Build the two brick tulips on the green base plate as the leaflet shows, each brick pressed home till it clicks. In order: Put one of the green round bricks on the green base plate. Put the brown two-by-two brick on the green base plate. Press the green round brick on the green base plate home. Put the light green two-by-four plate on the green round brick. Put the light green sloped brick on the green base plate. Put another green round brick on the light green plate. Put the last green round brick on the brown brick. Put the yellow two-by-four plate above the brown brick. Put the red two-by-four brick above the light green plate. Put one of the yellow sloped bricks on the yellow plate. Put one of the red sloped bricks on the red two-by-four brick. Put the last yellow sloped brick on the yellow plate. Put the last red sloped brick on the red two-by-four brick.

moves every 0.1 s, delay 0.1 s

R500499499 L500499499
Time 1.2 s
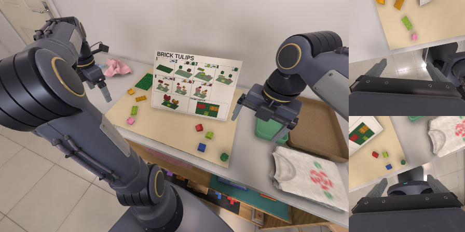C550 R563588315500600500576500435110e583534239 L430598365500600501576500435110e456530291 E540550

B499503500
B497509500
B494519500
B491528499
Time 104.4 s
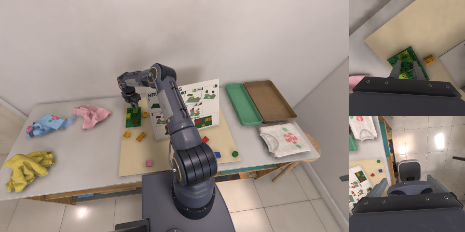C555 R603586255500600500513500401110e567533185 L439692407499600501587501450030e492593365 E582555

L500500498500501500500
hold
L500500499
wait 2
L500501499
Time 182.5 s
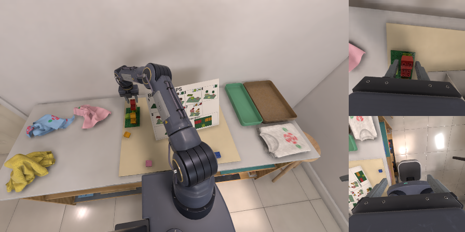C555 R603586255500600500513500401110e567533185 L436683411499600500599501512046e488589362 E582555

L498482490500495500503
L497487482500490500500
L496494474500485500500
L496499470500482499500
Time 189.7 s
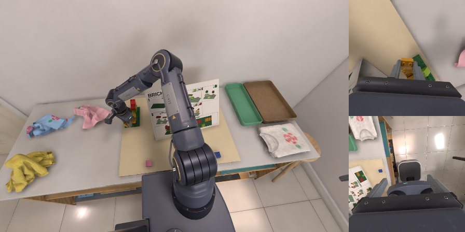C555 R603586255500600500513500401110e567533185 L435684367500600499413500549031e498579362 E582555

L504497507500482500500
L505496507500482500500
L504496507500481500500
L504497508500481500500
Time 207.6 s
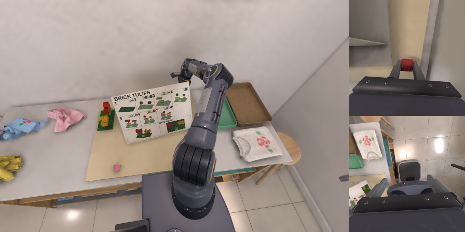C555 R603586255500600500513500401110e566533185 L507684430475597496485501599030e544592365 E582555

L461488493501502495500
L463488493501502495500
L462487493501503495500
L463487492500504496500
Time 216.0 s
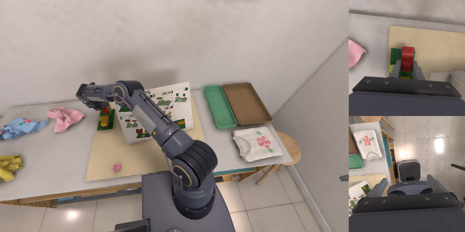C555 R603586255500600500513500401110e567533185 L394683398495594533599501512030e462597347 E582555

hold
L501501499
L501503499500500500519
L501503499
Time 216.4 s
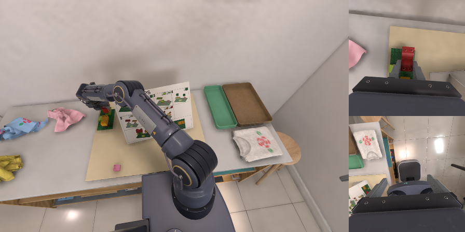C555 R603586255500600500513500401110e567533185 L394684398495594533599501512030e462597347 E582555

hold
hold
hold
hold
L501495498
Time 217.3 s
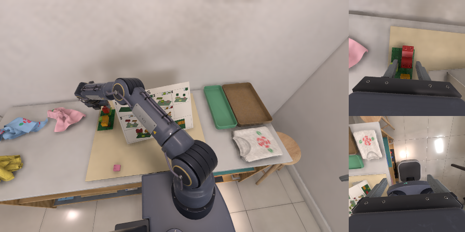C555 R603586255500600500513500401110e567533185 L394677396495594533599501512049e463591347 E582555

L501469482500500500536e509477500
L502469481e511477500
L501470480500500500540e508480499
L500471481500500500537e507483499
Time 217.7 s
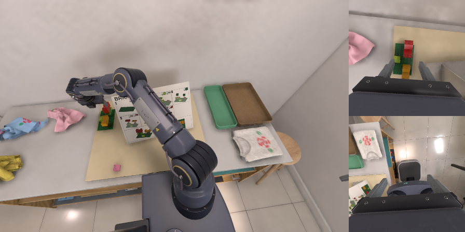C555 R603586255500600500513500401110e567533185 L395664388495594533599501512081e467581347 E582555

L499475483500500500529e505487498
L499481487e502492499
L499488491
L499494496
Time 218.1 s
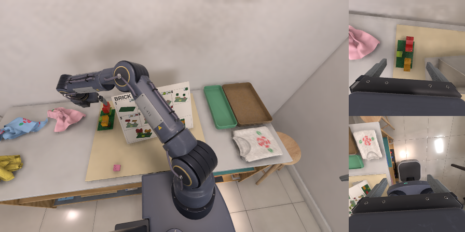C555 R603586255500600500513500401110e567533186 L394656383495594533599501512110e469576346 E582555

L500497498
hold
hold
hold
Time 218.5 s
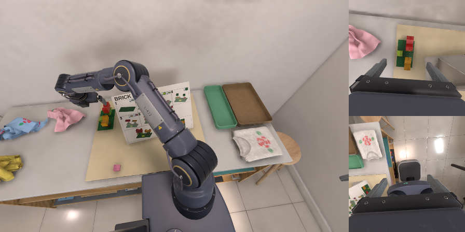C555 R603586255500600500513500401110e567533185 L394656383495594533599501512110e469576346 E582555

hold
hold
hold
hold
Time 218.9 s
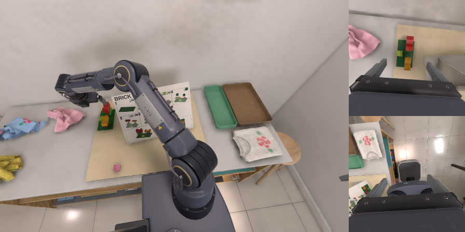C555 R603586255500600500513500401110e567533185 L394656383495594533599501512110e469576346 E582555

hold
hold
hold
hold
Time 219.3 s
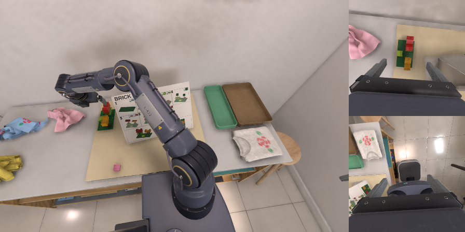C555 R603586255500600500513500401110e567533185 L394656383495594533599501512110e469576346 E582555

done
